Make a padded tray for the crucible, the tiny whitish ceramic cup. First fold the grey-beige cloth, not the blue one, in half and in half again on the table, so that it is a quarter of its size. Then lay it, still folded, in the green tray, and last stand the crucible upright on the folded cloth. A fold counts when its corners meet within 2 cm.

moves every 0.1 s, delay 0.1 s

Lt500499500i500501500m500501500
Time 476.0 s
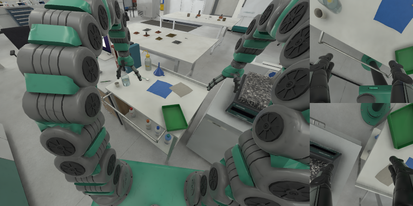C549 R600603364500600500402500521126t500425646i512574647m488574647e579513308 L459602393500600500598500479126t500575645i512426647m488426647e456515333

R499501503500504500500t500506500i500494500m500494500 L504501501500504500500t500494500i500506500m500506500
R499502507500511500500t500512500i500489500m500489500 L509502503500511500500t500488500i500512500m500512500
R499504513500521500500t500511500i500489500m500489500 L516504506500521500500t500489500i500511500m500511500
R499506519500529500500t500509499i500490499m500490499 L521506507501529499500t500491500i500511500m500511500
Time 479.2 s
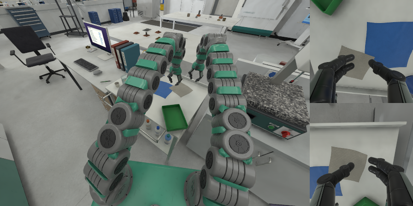C549 R583636435500600501574501433032t500475645i512524647m488524647e577566372 L544636421506600503426503567032t500525646i512476646m488476646e509555364

R476530515501517499500e485523511 L525532510502517500500
R482523512501513499500 L518524507502513499500
R489515507501508500500 L511516504501508499500
hold
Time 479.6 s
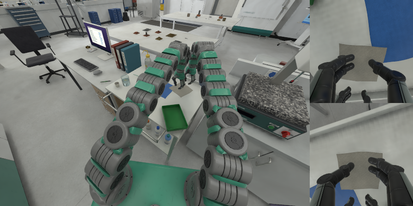C549 R575647440501600502560501420032t500475645i512524647m488524647e572575376 L552647424507600503440502580032t500525646i512476646m488476646e515566368

R500501500
hold
hold
L500500500
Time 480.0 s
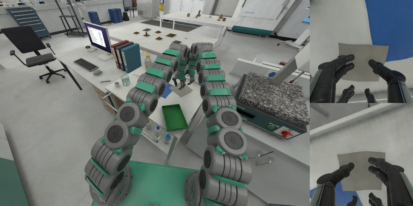C549 R575647440501600502559501420032t500475645i512524647m488524647e572574376 L553647424507600504441501581032t500525646i512476646m488476646e515566368

R499501500 L500501500
R498506499499500500500 L498506500499500502500
R497511499 L497511500498500503500
R496515499498500500500 L497515500497500503500
R496515499 L497516499498500503500
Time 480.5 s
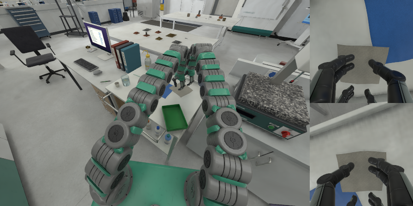C549 R574650440501600501559500420032t500475645i512524647m488524647e571576377 L552650424505600502441501581032t500525646i512476646m488476646e517569370

R497515499499500500500 L498517499
R498513500499500500500 L499515499499499501500
R499510500 L499510500
R500507500 L499507500
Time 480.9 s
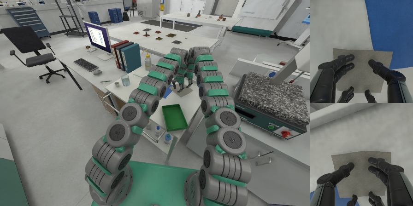C549 R573655440501600499559499420032t500475645i512524647m488524647e570579378 L551655424502600500440501580032t500525646i512476646m488476646e517572371

R500503500 L500504500
R500502501 L500503500
hold
R500501500
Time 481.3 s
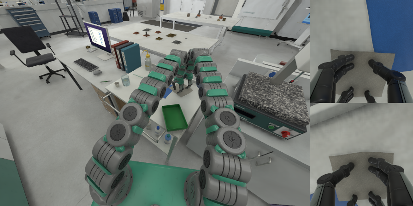C549 R573657440501600499559499420031t500475645i512524647m488524647e570580378 L551658424502600500440501580032t500525646i512476646m488476646e518574371

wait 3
R500503500 L500502500
R500504500 L500504500
R500505500 L500506500
L500507500
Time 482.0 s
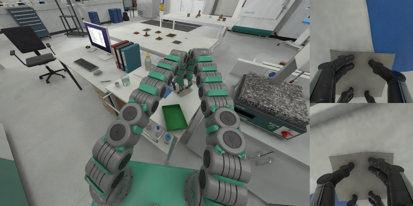C549 R573657440501600499559499420031t500475645i512524647m488524646e570580378 L551658424502600500440501580032t500525645i512476646m488476646e518574371

L500507500
Ri500501500m500501500 Li500500501
hold
Rt500499501 Lt500501501
R500505500t500502500i500497500m500497500 Lt500498501i500502501m500503501
Rt500504500i500496500m500496500 Lt500496501i500504501m500504501
Rt500504500i500496500 L500506500t500496500m500505500
Rt500504500i500496500m500496500 L500505499t500495500i500504500m500506500
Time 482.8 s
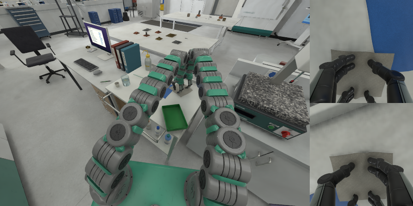C549 R573657440501600500559499420026t500478645i512521646m488521646e570579378 L551658424502600500440501580025t500521645i512479646m488479647e518574371

Rt500504501i500496501m500496501 Lt500495500i500504500m500505500
Rt500504501i500496501 Li500504500m500505500
Rt500504500i500496500m500496500 Lt500496500i500504500m500505500
Rt500505500i500495500m500495500 Lt500496501i500503501m500505500
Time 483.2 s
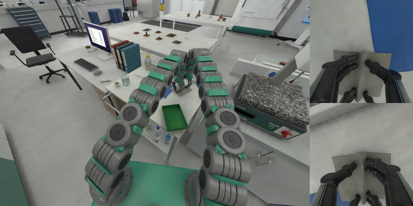C549 R573657440501600500559499420017t500482645i512516646m488517646e570579378 L551658424502600500440501580014t500516645i512484646m488486646e518574371

Rt500505500i500495500m500495500 Li500503501m500505500
R500504500t500504500i500496500m500496500 Lt500497501i500503501m500504500
Rt500504500i500496500m500496500 Lt500496500i500504500m500505500
Rt500504500i500496500m500496500 Lt500496500i500504500m500505500
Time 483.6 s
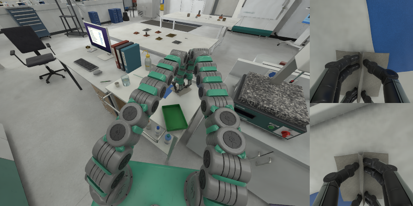C549 R573657440501600499559499420006t500488645i512511646m488511646e570580378 L551658424502600500440501580004t500510645i512489646m488491646e518574371

R500504499t500504501i500496501m500496501 L500504500t500496500i500504500m500505500
R500505499t500503501i500496501m500497501 Lt500497501i500503501m500504500
Rt500504501i500496501m500496501 L500505500t500496501i500503501m500505500
Rt500505500i500495500m500495500 Lt500501500i500504501m500506500
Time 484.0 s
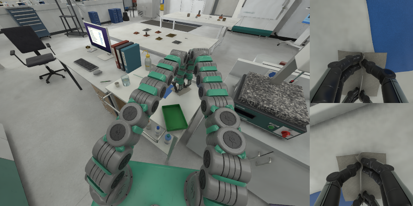C549 R573657440501600500559499420000t500491646i512506647m488507647e570579378 L551658424502600500440501580000t500507646i512493647m488493647e518574371

Rt500506500i500494500m500495500 Li500505500m500501499
R501506500t500503499i500498499m500498499 L499505500i500506500
R501506500t500507497i500494498m500495498 Lt500497499i500501499m500503499
R501505500t500510495i500492496m500492496 Lt500494498i500502498m500506498
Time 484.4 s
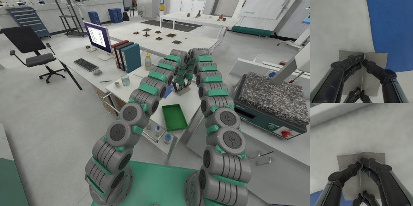C549 R573657440501600499559499420000t500492647i512506647m488505647e570579378 L551658424502600500440501580000t500509646i512496647m488494647e518574371

Rm500492497 Lt500492497i500504498m500508498
Lt500492497
Lm500507497
Ri500492497
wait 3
Le497503503
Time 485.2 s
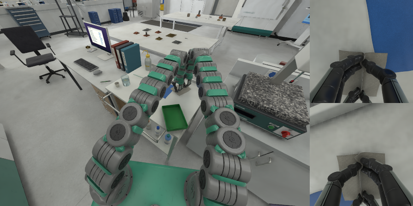C549 R573657440501600499559499420000t500492646i512505647m488505647e570580378 L551658424502600500440501580000t500509645i512496646m488495647e517574371

hold
Le494504504
hold
Le494506504
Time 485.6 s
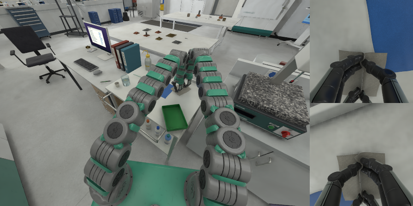C549 R573657440501600499559499420000t500492646i512505647m488505647e570579378 L551658424502600500440501580000t500508645i512496646m488495647e516574372

Le494507504
R500504499 L500504499499501500500
R501499498500502501500 L499499499500503500500e494504502
R502493496501505501500 L500492499501506500500
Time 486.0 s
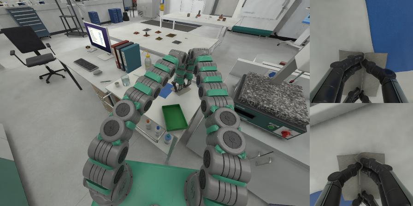C549 R573657440501600499559499419000t500492646i512505647m488505647e570579378 L551657424502600500441501581000t500509646i512496646m488495647e514576373

R503483492502509501500 L499482501503509501500
R504475489502512501500 L500473501503512501500
R504470489503513501500 L499469501503513501500
R504472490503514501500 L499470501503514501500
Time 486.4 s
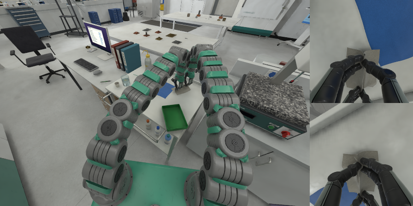C549 R574648436499600503546503411000t500492646i512505647m488504647e571566372 L551648424501600504455497589000t500508646i512496646m488495647e513571371

R504470489502514501500 L500471500503515502500
R504473488502514502500 L500473501504515503500e497496497
R503485490506510503500 L501486499507510504500e499497490
R503499491510507504500 L502503495510506505500e504492478
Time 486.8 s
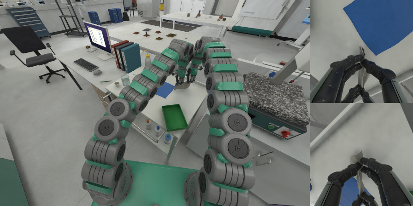C549 R576638432497599510528510405000t500492646i512505647m488504647e571554364 L551637424498599511473489596000t500508646i512496646m488495647e512568368

R503508490512504504500 L503513491512502505500
R504508489514501504500 L503510490514501505500
R503509488515500504500 L503509488515500504500
R504510486516500504500 L504509487517500504500
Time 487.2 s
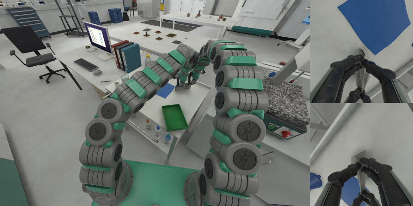C549 R577642428492595529524530408000t500492646i512505647m488504647e574547352 L552642421492595529476470592000t500508646i512496647m488495647e517562353

R505512486517500504500 L504512485518500505500
R505514484518500505500 L504514484518500505500
R504516483518500505500 L504515483518499505500
R504517483517500505500 L504517483517499505500
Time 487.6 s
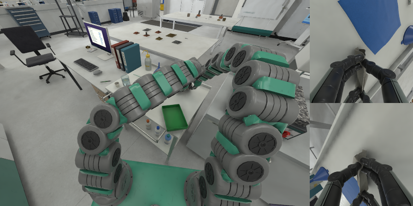C549 R579647422486584552521554418000t500492646i512505647m488505647e586547338 L553648415486585552479447582000t500508646i512495647m488495647e527564333

R505519483516500504500 L505516483517500504500e524522455
R504516485514500504500 L504516485514500503500e521521463
R502513486509500503500 L505513485509500503500e517515473
R501510489505500502500 L503510489505500502500e511509484
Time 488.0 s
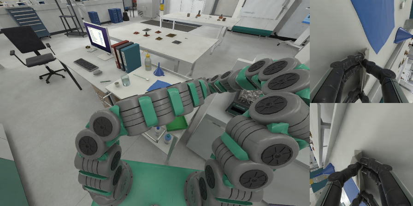C549 R580654416482572567518569430000t500492646i512505647m488505647e603558326 L554654410483572567482431570000t500508646i512495647m488495647e535572318

R502505495 Le506504492
L501502498
hold
hold
